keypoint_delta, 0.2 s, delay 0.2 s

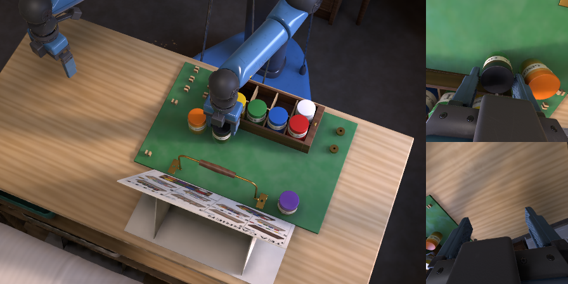R -412 1381 896, 0 100 0, -76 0 65, 94. L 24 1545 790, 0 100 0, -92 0 39, 59. Base. Camera 1614, 0 90 43, 100 0 0

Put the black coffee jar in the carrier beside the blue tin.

R500500500 L500500500518500493483500507 B500500500
